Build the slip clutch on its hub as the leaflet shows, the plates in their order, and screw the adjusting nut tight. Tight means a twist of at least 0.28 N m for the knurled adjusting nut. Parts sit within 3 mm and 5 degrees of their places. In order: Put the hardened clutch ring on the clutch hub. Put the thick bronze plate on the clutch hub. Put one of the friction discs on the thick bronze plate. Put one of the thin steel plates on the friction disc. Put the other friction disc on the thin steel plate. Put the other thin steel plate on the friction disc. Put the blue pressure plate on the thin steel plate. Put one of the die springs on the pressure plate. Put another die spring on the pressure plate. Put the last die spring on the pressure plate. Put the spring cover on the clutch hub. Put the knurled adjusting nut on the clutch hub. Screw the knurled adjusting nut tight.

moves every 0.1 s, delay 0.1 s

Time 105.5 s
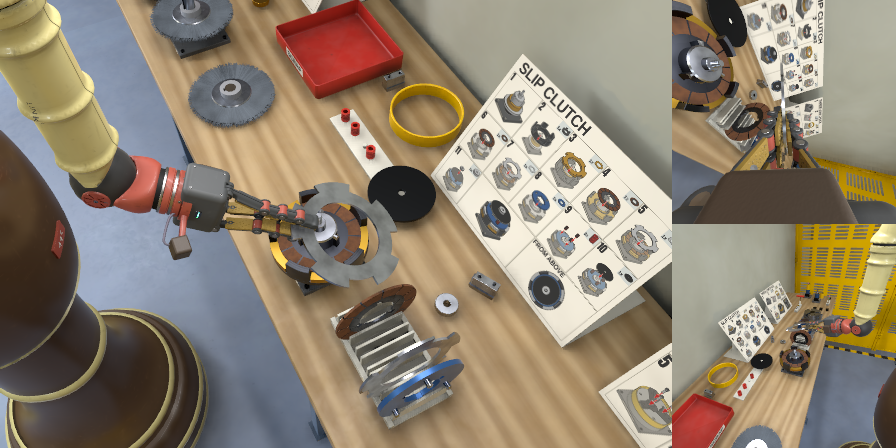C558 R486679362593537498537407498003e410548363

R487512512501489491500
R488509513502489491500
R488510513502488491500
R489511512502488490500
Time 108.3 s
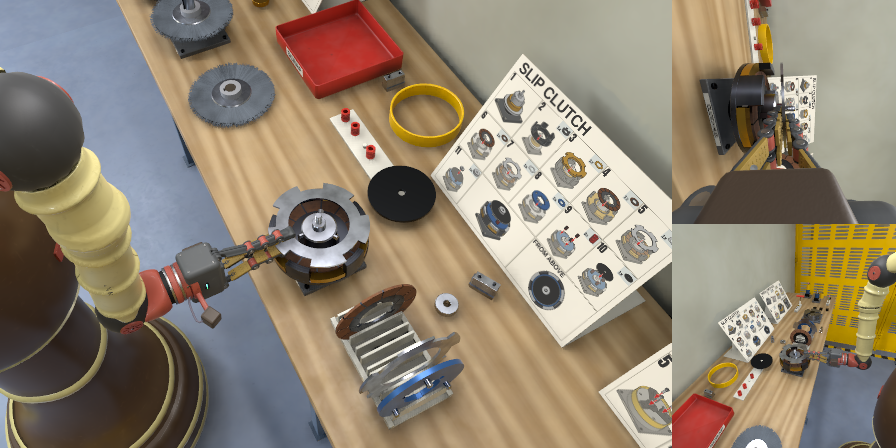C558 R476712376588508547507400503003e423604340

R498501501
R499501501
R499502500
R499503500
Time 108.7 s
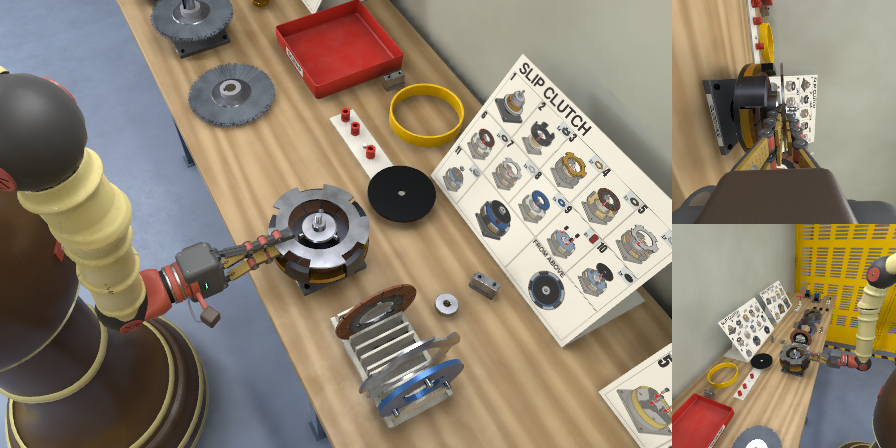C558 R476714376588508546507400503003e424605340

R499503500
R499502500
R498502500
R498503501
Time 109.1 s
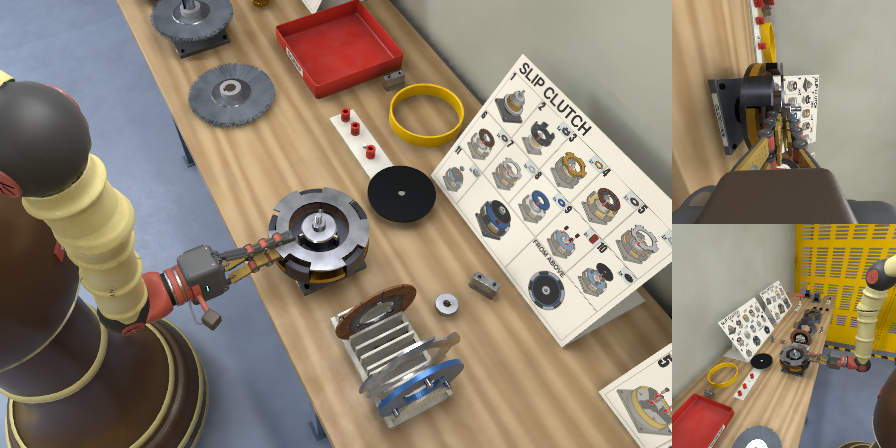C558 R476716376588508546507400503003e424607340

R499503501
R499503501
R499502500
R499502500
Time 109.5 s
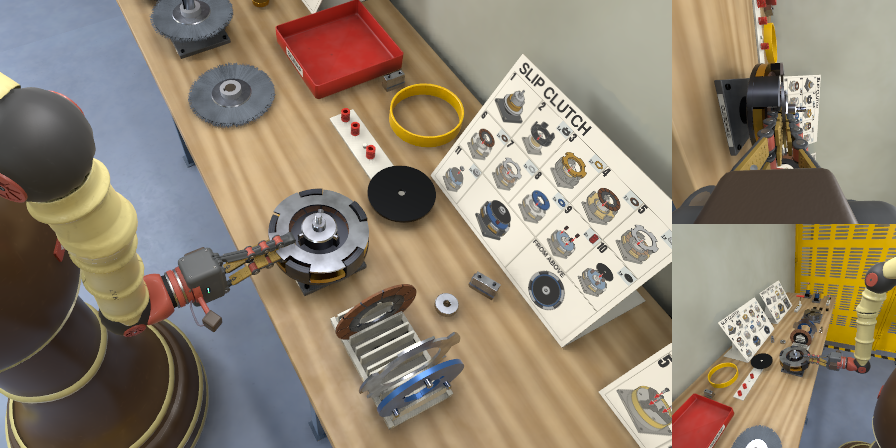C558 R476718376588508546507400503003e424610340

R499502500
hold
R499498500
hold
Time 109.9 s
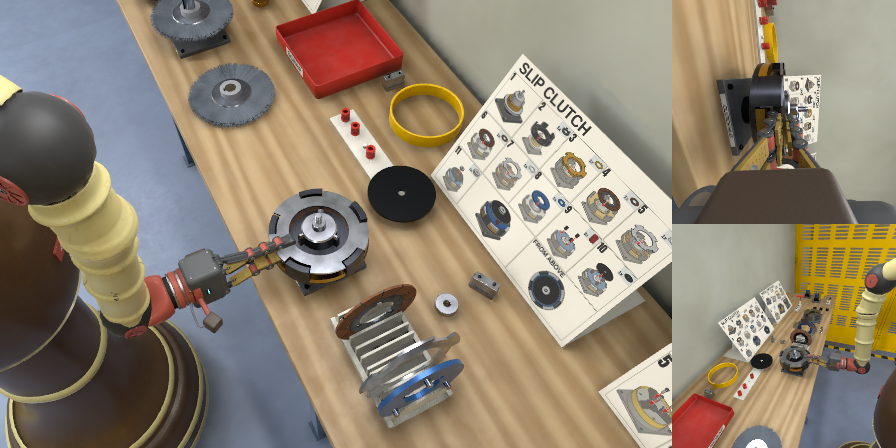C558 R476719376588507546507400503003e424610340

hold
hold
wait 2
R499498500500500500514
R499497500500500500504
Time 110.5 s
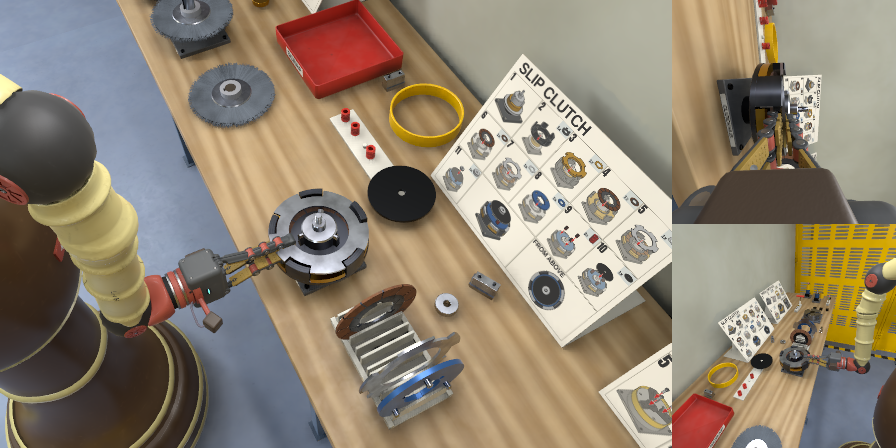C558 R476719376588508546508400503003e424610340

hold
R499496500
hold
hold
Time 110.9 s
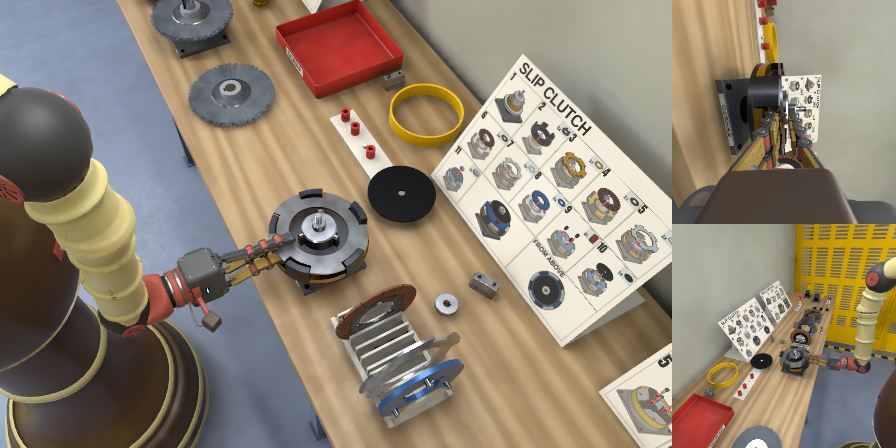C558 R476718376588508546508400503010e424609340

R498499500
R496499498
R493499497
R491498496
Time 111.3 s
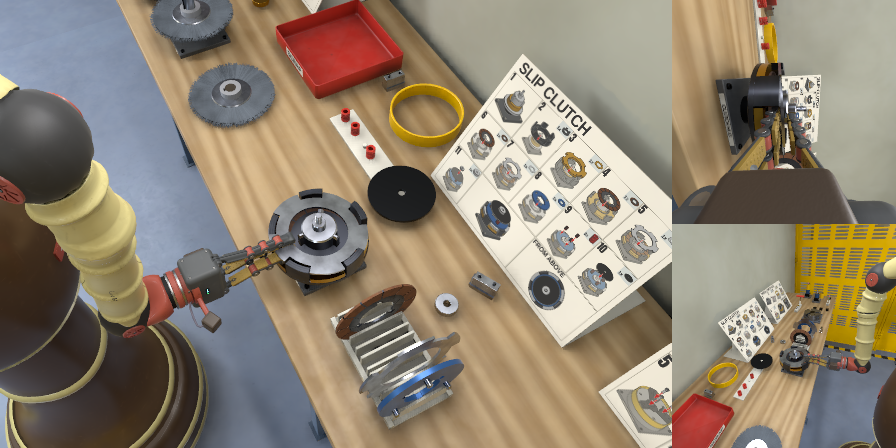C558 R475718376588508546507400503010e423609339

R491498496
R491498497
R491498497
R492498496
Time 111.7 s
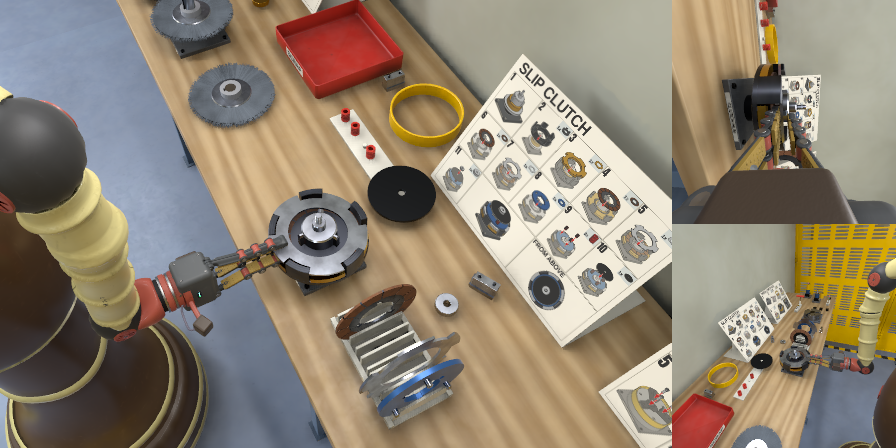C558 R472718374588508546508400503010e422609337

R492498495
R491498495
R492498496
R492498496
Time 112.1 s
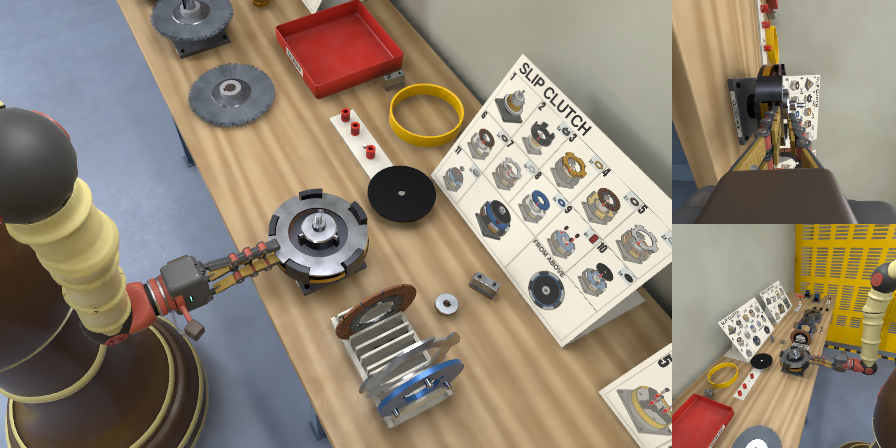C558 R469718372588508546507400503010e420610334

R492498496
R492498496
R490498495
R489499495
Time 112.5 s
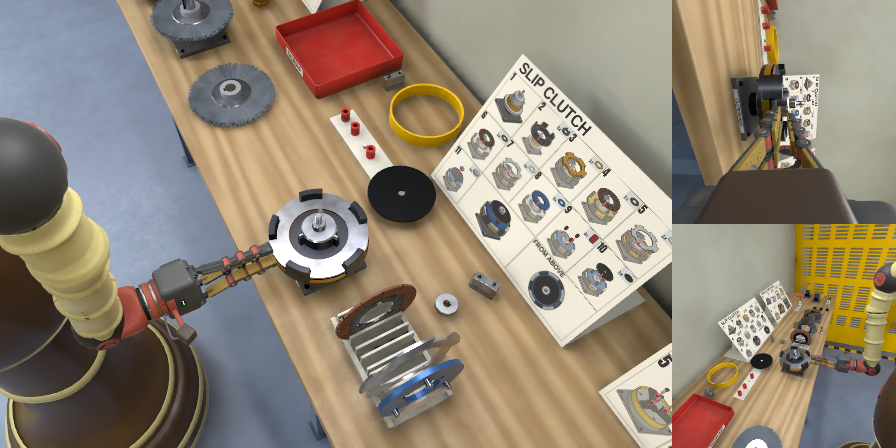C558 R466718371588508546507400503010e419610332

R493499497
hold
hold
hold
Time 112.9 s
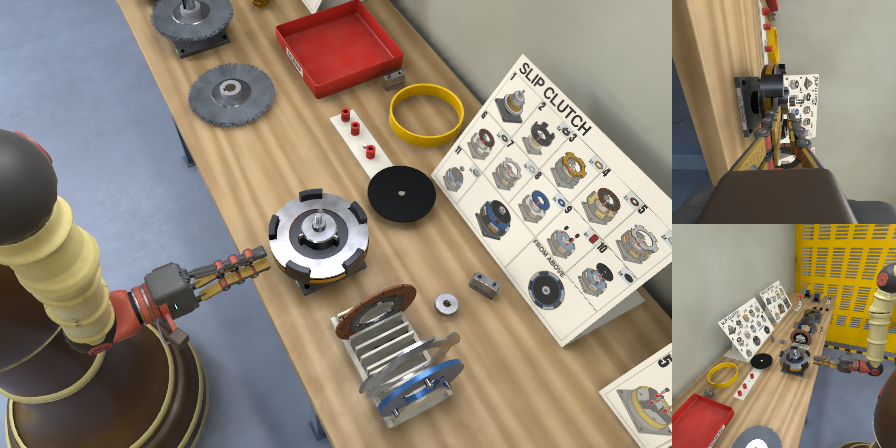C558 R464718369588508546507400503010e417610329

R499491501499503501504
R499483501499505502500
R500476501498508503500
R501471501498510504506
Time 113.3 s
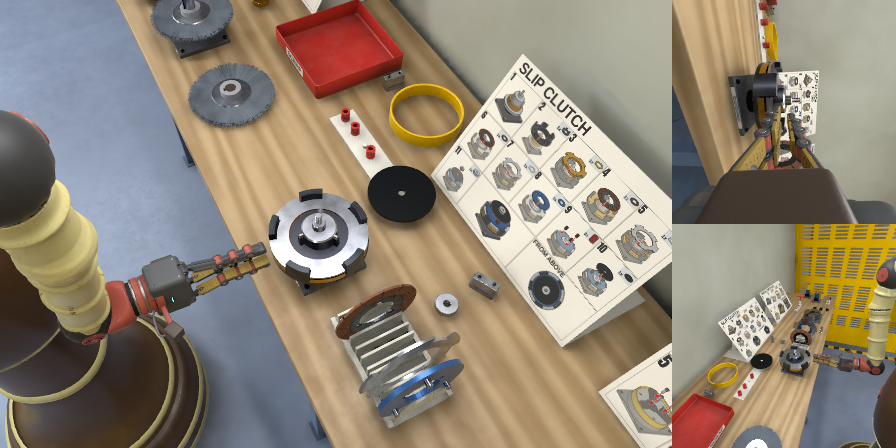C558 R464712369591511540511401504010e418603333

R503469500498512506500
R505469499498513508500
R508470497498512509500
R512471496498512510500
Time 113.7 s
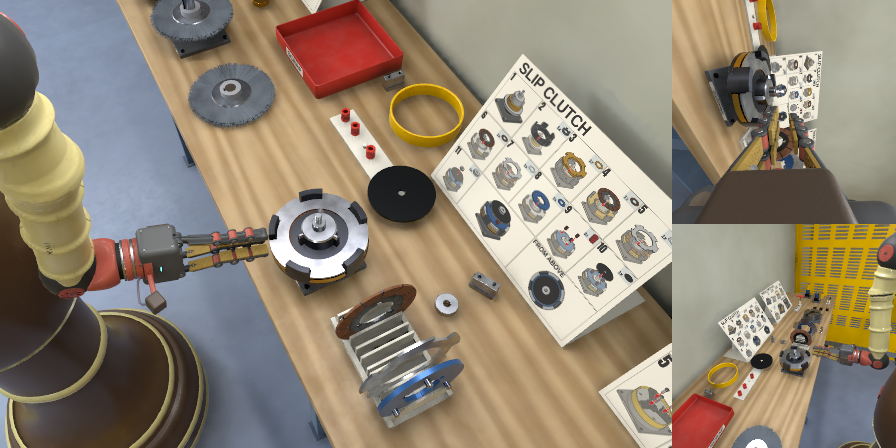C558 R466700369594523523523403504016e418582347

R515474493499512510500
R517476492499512510500
R518478491498512511500
R519479492498512511500
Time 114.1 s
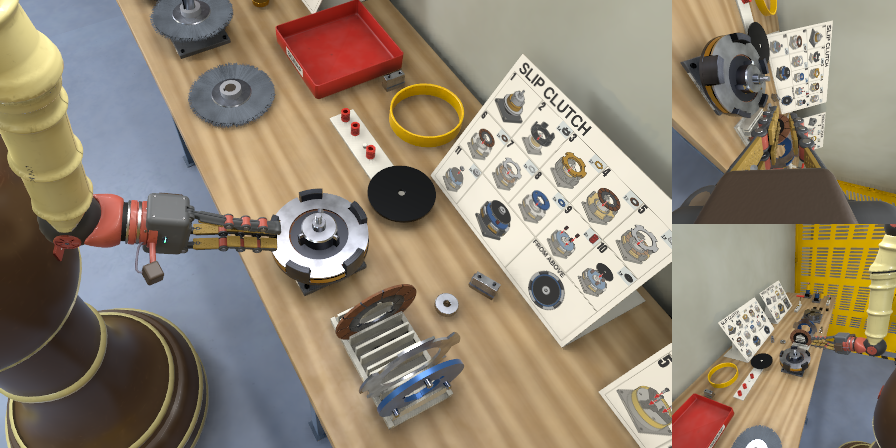C558 R474690365592538506538408501016e414560360

R517482492499510512500
R515485492499507514500
R514486493500505515500
R513487493501503515500
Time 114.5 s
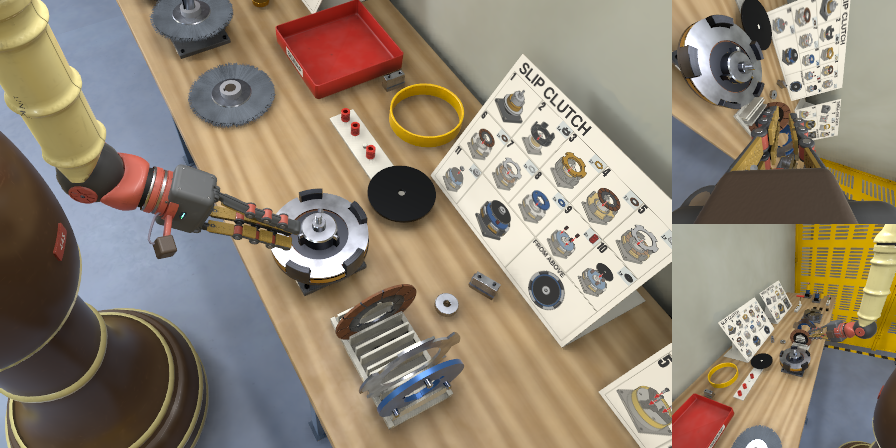C558 R480685363585553496553415498016e408547364

R512488493501501516500
R512489492500501517500
R513490493500501516500
R513493494501502516500
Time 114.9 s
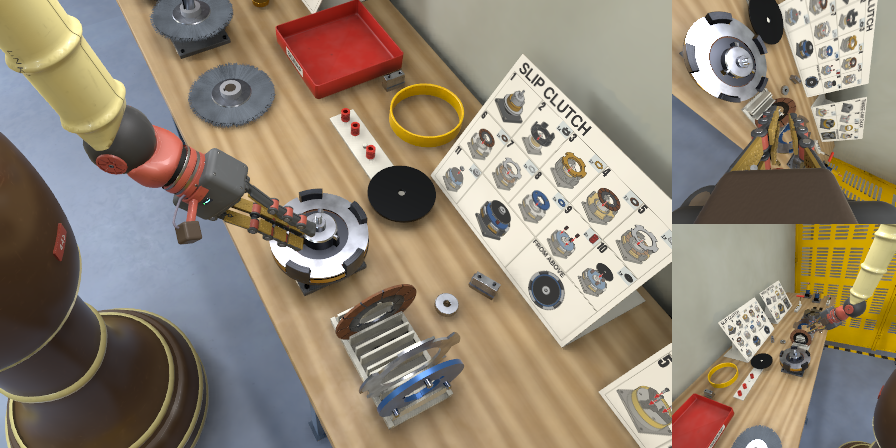C558 R486680360568573495573432495016e401532364

R514496492501502516500
R515497491501502516500
R514498491501503514500e520497497
R511498493501503511500
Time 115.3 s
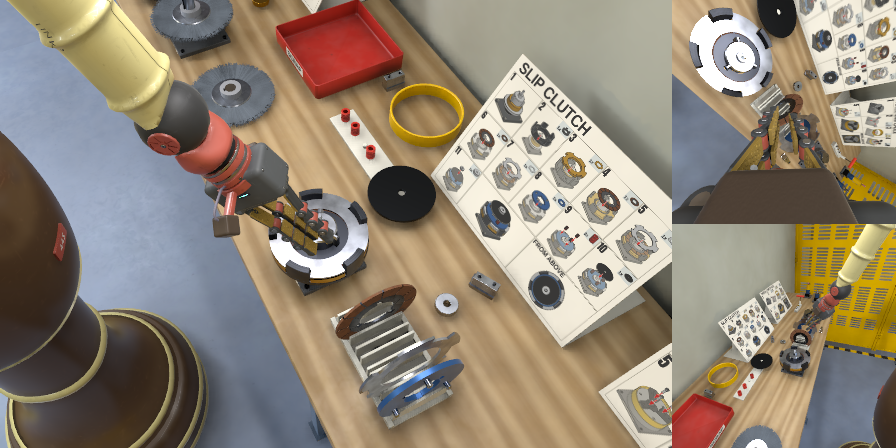C558 R492679357552585495585448492016e402530363

R507499496501502507500
hold
hold
hold
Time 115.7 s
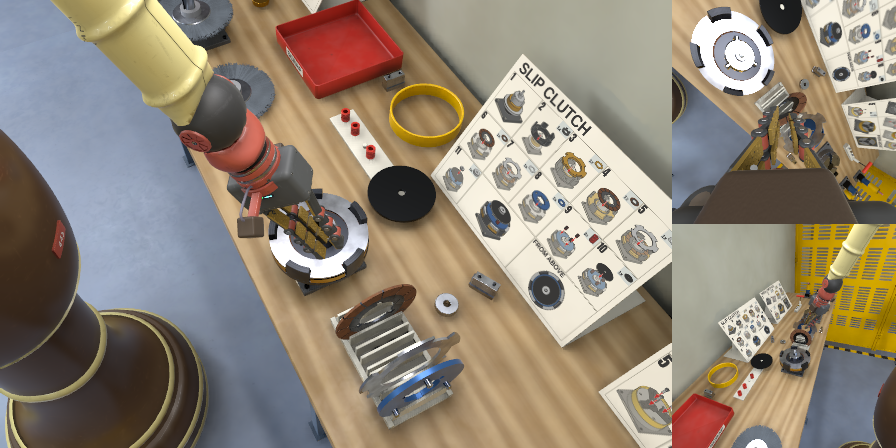C558 R495680356544590495589456489016e408528362

hold
hold
R500500498
R500500497
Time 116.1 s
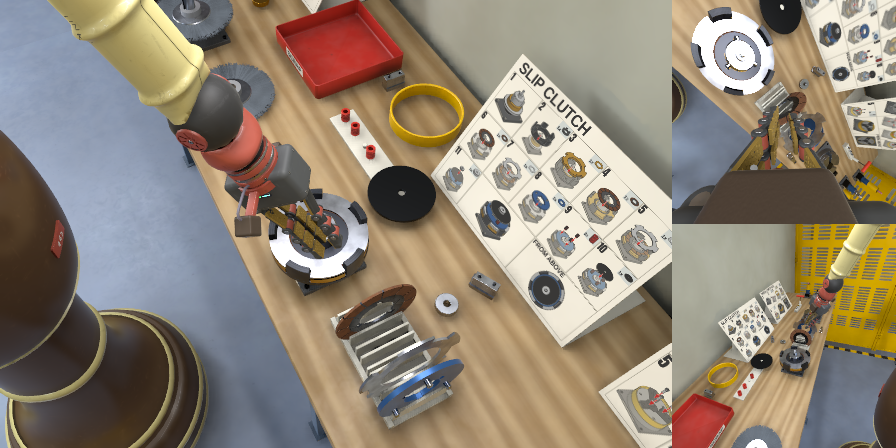C558 R495680355544589495589455489016e409528362

hold
hold
hold
hold
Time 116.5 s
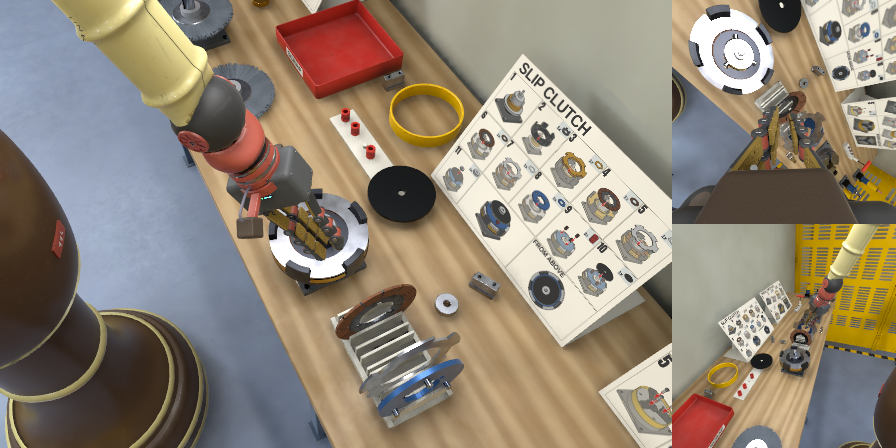C558 R495680355544589495589455489016e410528362

Re509499500
hold
Re510499500
hold
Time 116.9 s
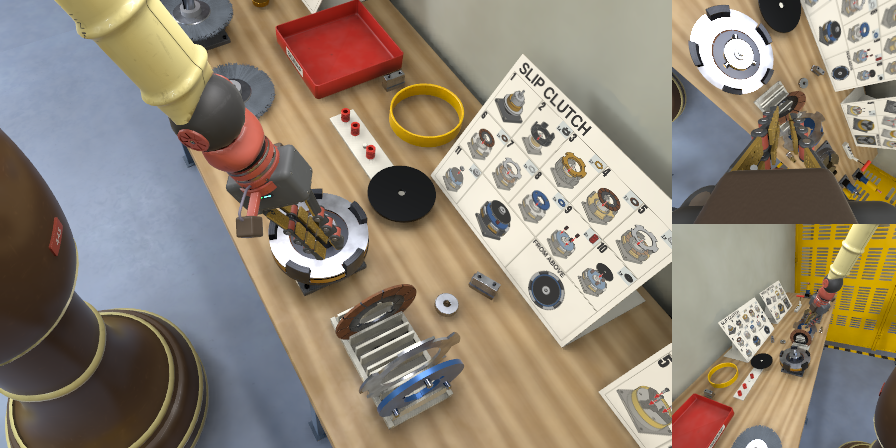C558 R495680355544590494589455489016e411527362

Re509498499
R501497498501499502500
R505497496501499504500e512501497
R507500494501500508500
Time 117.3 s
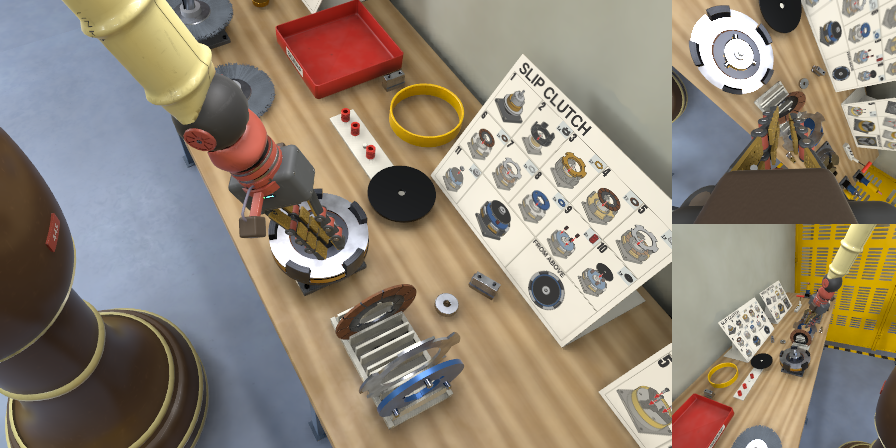C558 R496680355541591495590458489016e414526361

R512499493500501510500
R513500492500502512500e514514498
R513498493501504512500
R512497495502508509500
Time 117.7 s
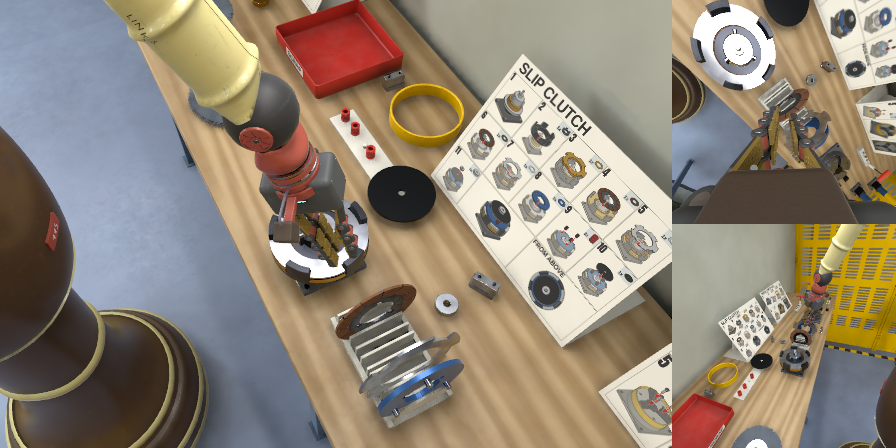C558 R501680352528596495595472487016e418528360

R513497496501512505500
R512500496500514504500
R512502497501514504500
R513502497501514503500
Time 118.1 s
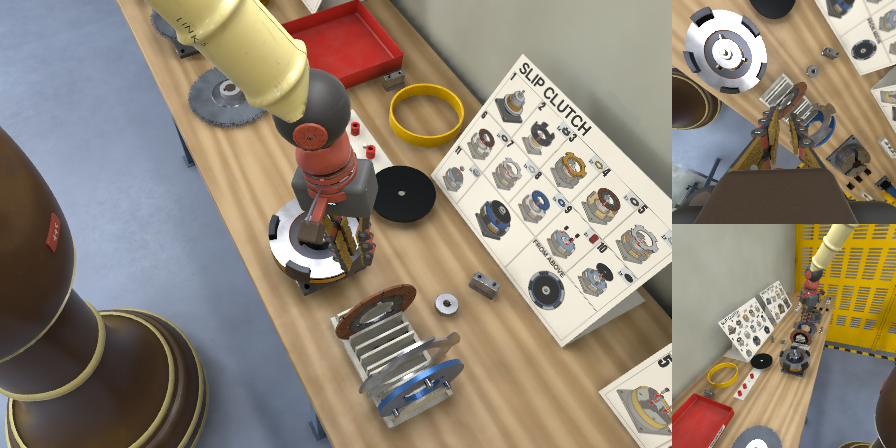C558 R508681350517598493593482467016e424534360

R512502497500514503500
R511503497500515504500
R510503497501515504500
R508504497501514503500
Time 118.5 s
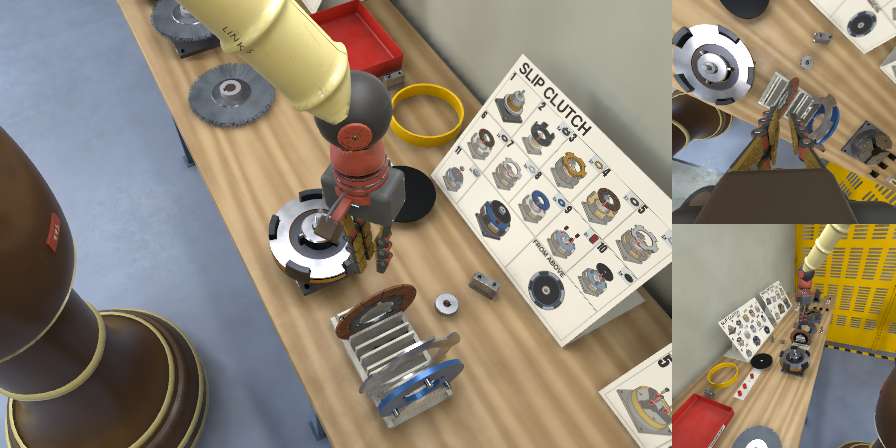C558 R512682348510599491585487450016e428539360

R507504498501514503500
R505504498501514503500
R504505498500514503500
R503507498500514504500
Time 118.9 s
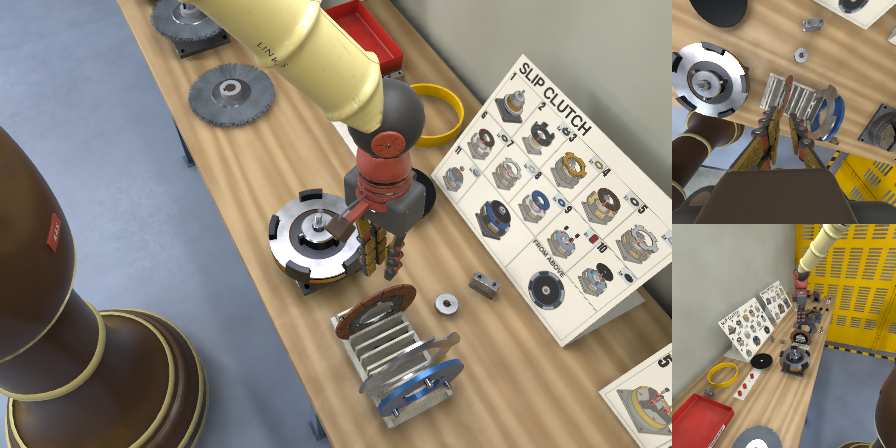C558 R516685347503600491574492433016e433545360

R502508498501514504500
R501510498501515503500
R500512498501514503500
R500512499501512503500
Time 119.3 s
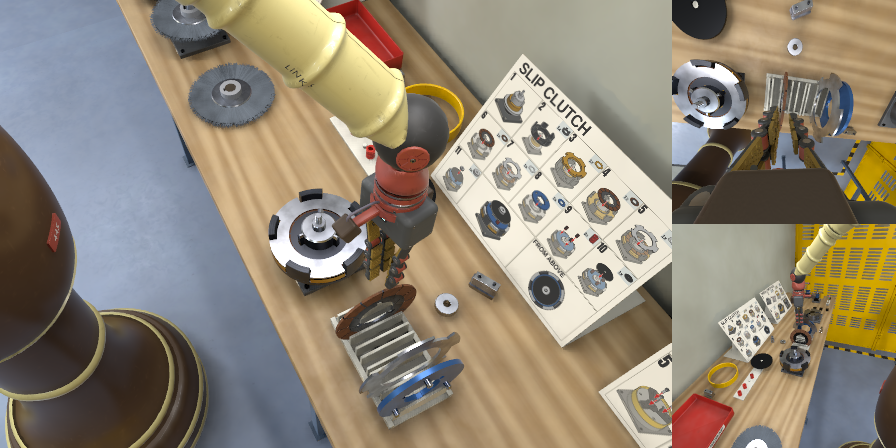C558 R517689347495600492558496418016e437551359

R500510499501511503500
R500508499500508502500
R499505499500505501500
R499502500
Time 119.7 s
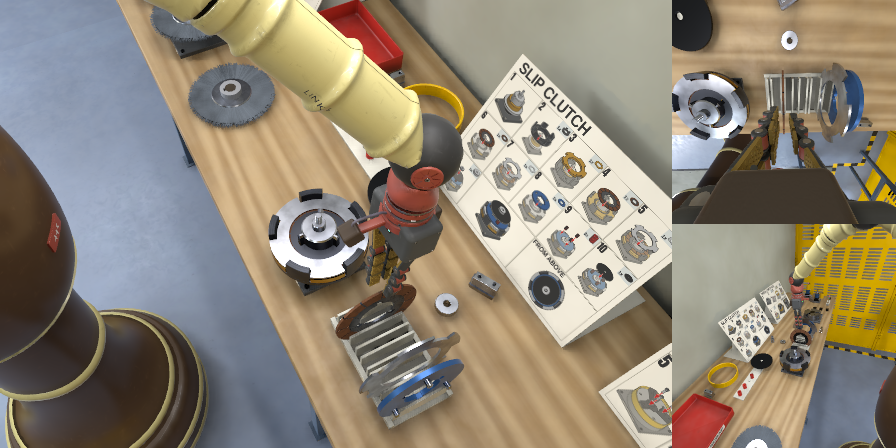C558 R517694346490599494546499411016e441558358

R498499501500501500500
hold
hold
hold
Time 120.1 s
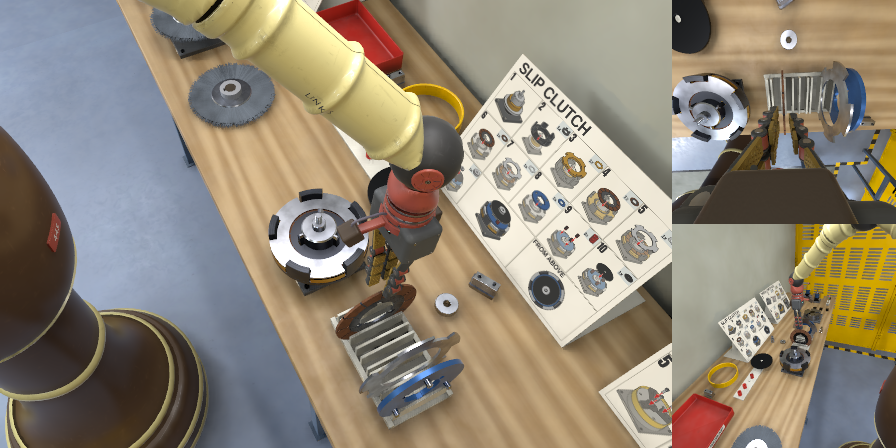C558 R517695346490599494544499410016e441559358

hold
hold
R499498501
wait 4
R499500500
R499503500501500500500
R499504500
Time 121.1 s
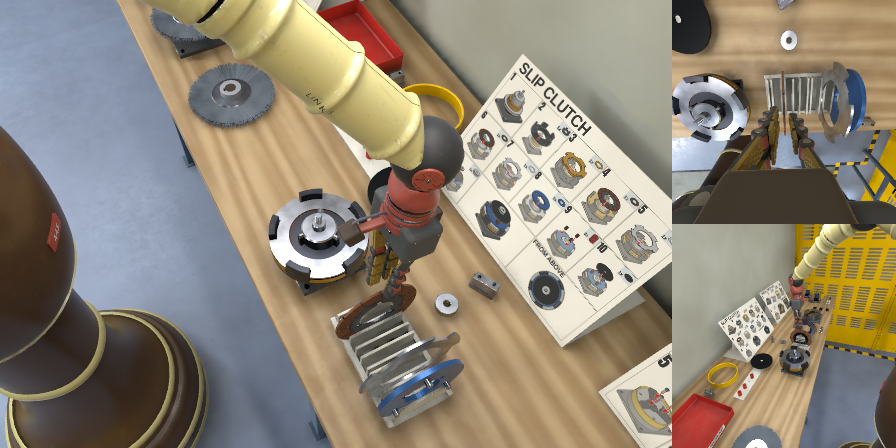C558 R518696346490599495544500410016e442560357

R499504500
R499504500
R498504500
R498504500
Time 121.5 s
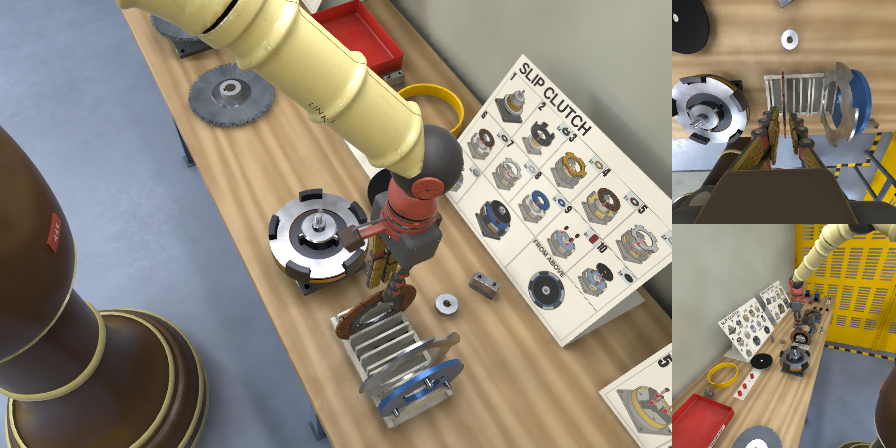C558 R517698346490599495544500410016e442561357

R499504500
R499504500
R499504500
R499504500
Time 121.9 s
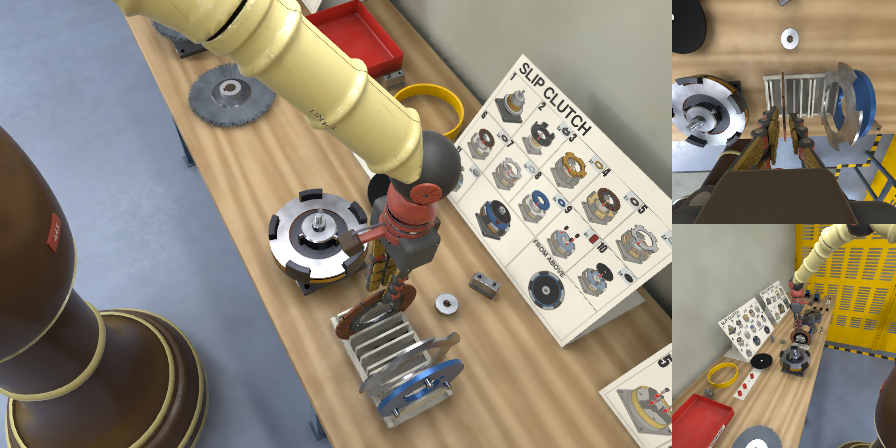C558 R518701346490599495544500410016e443563357

R499504500
R498504500
R498504500
R498504500
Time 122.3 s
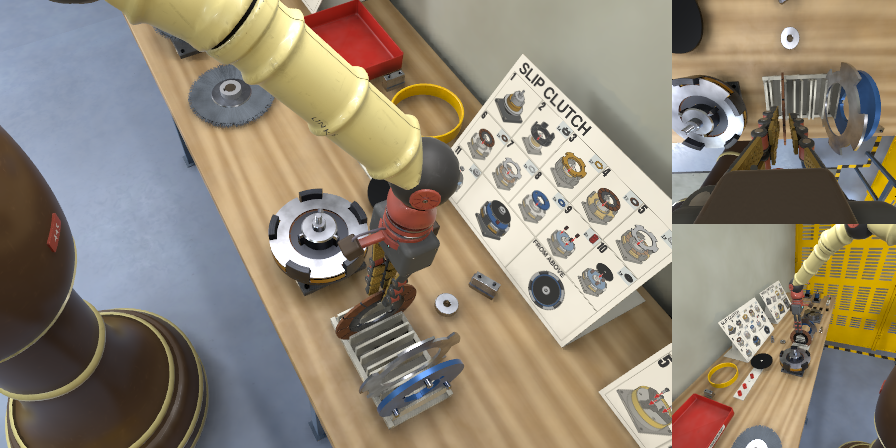C558 R517703346490599495544500410016e444565357

R499504500
R498504500
R498504500
R497504500
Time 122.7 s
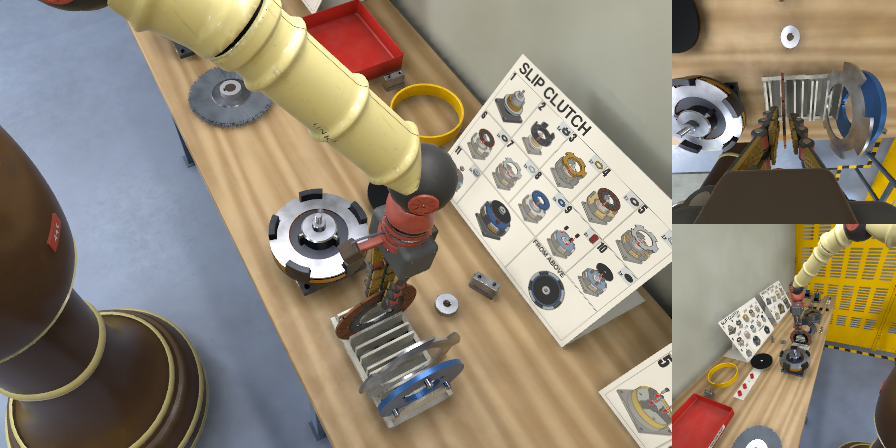C558 R517706346490599495544500410016e444567357

R497503500
R498501500
hold
hold
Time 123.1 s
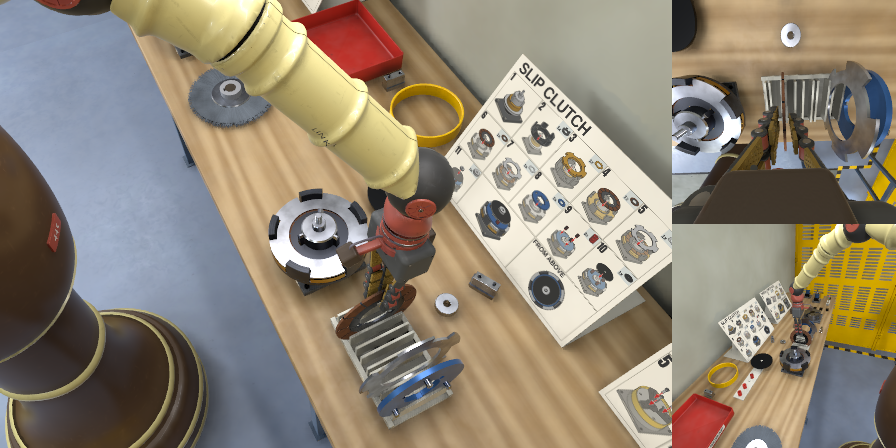C558 R517707346490599495544500410016e445567357

R498498500500500500484
hold
hold
hold
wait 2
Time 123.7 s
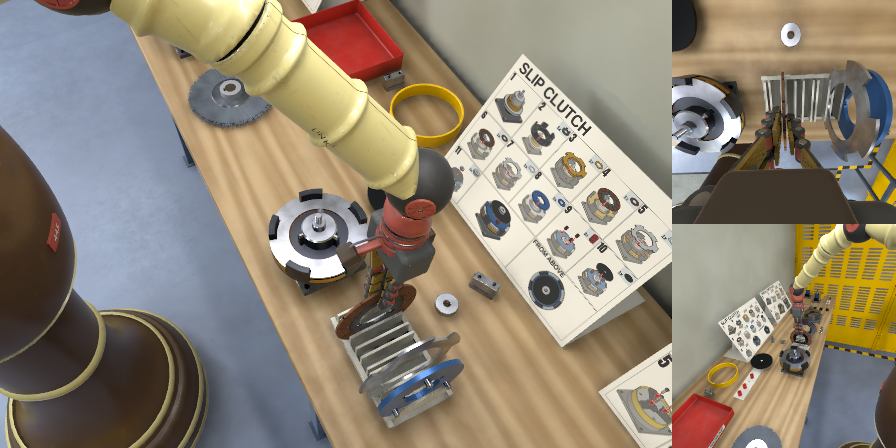C558 R517707346490599495544500410004e444567357

hold
hold
hold
hold
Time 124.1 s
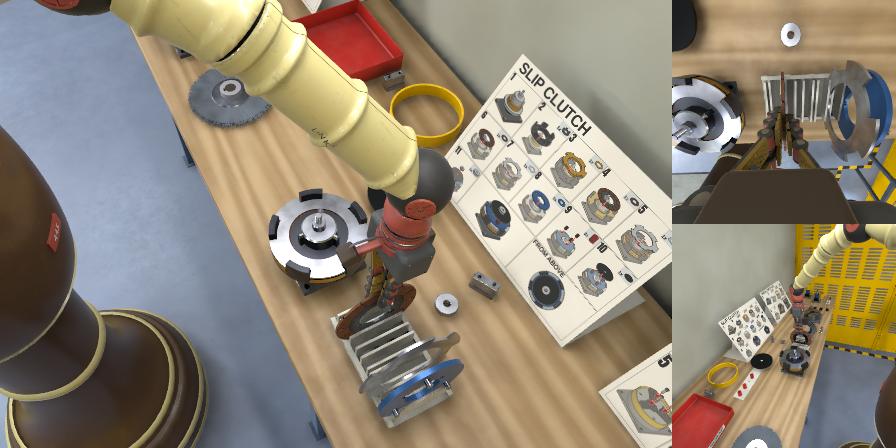C558 R517707346490599495544500410004e444567357

hold
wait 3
R499492500
R499484500
R499473500
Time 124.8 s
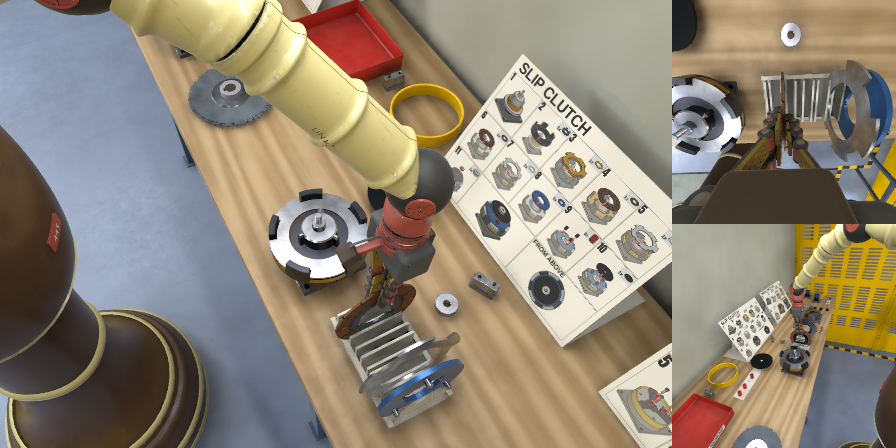C558 R517706346490599495544500410003e444565357

R498466500
R499461499
R499458500
R500454500
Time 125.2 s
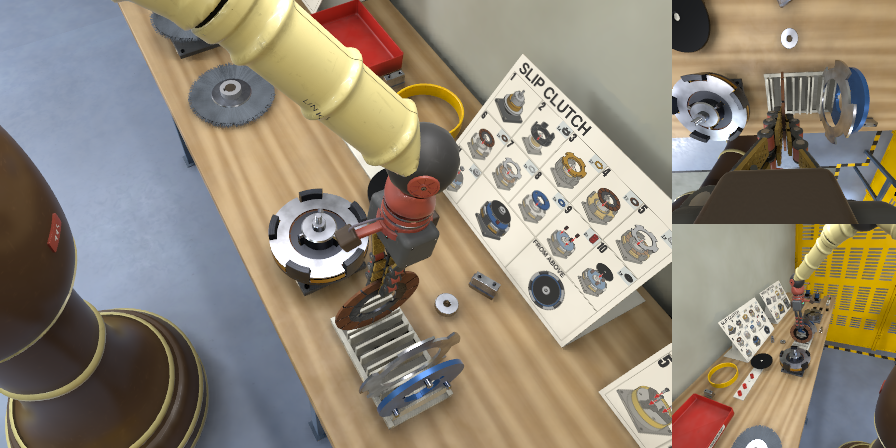C558 R517694346490599495544500410003e441558357

R500452500
R499456500
R499463501
R499475501500495499500
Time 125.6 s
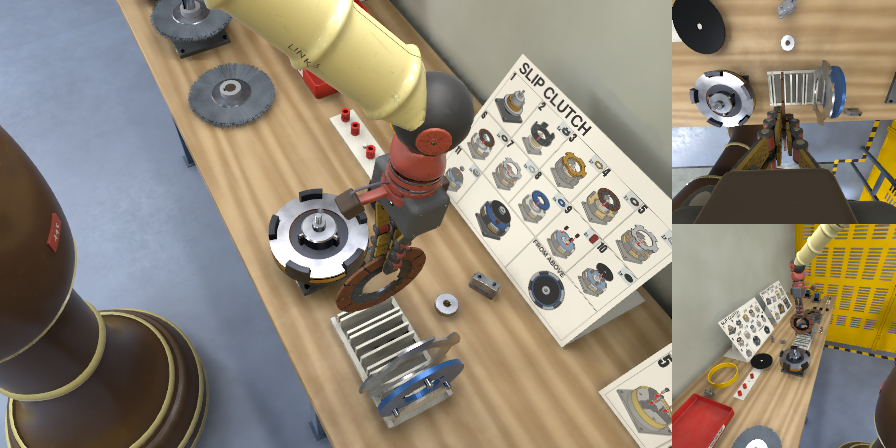C558 R517674345490599495544500410003e434545358

R499485501501490498500
R498490502501488498500
R497490503501487497500
R496491504501486497500
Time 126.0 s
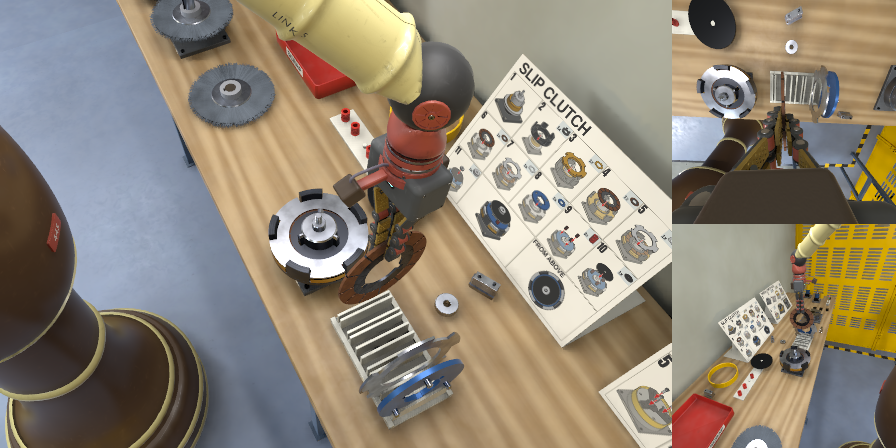C558 R517668346493600495556500417003e431541358

R495492504501486497500
R494493503500486497500
R494493503500486497500
R494494504501486497500
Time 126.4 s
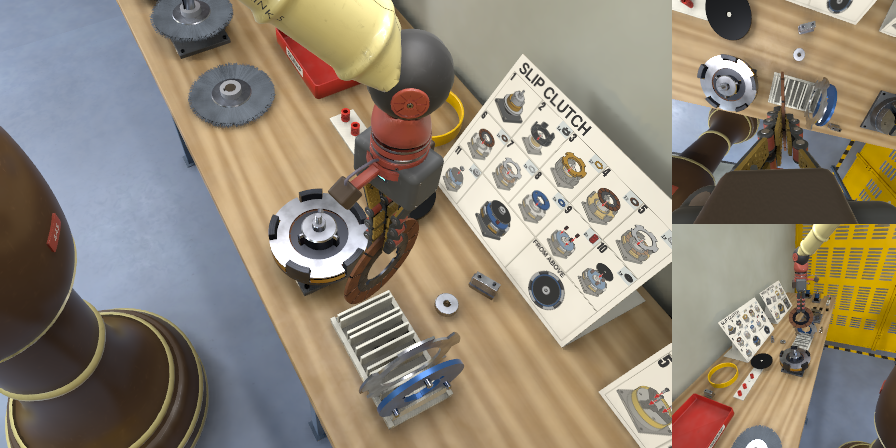C558 R515666347499600495571498429003e428537359

R494496504501486497500
R494497503500486496500
R493498504499487495500
R493498504498487494500
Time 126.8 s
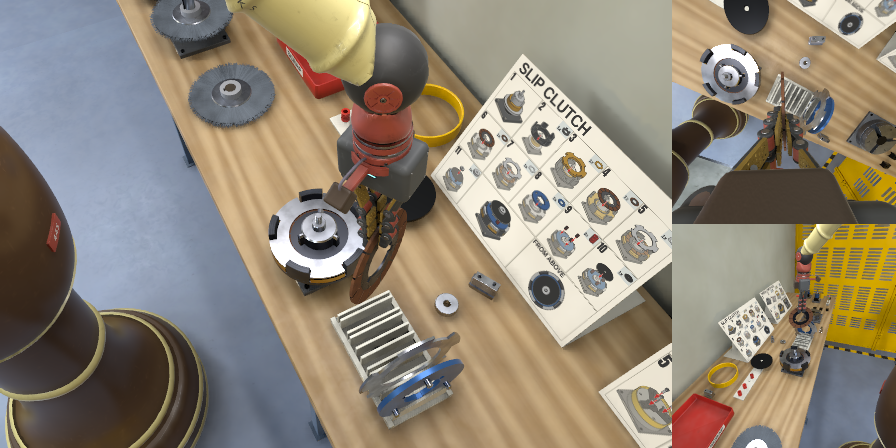C558 R513666349505600496584494446003e424533359

R491499504498487494500
R490499504498488494500
R490499504498488494500
R489500504498487494500
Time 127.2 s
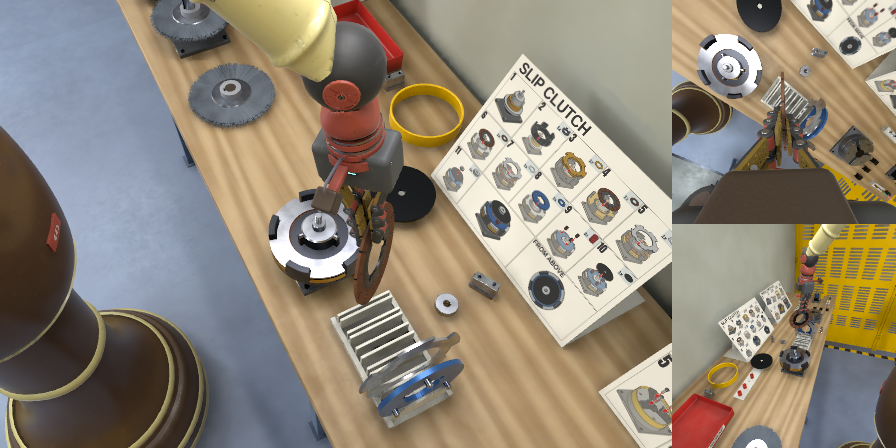C558 R510666351516599495592483465003e418528361

R488500504498487493500
R488501504498488493500
R488502504498489493500
R489503504498491491500
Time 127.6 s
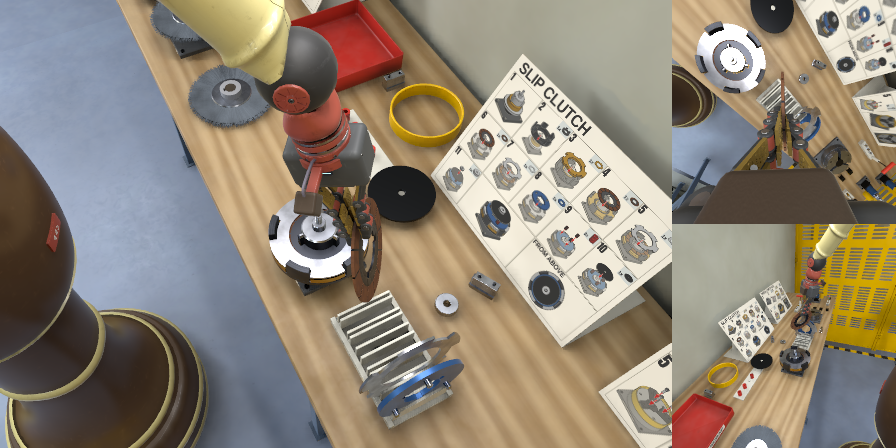C558 R506667353526597496595474481003e414525361

R489504505498494489500
R488505505498497487500
R488506504499499486500
R487507505500499486500e493509502
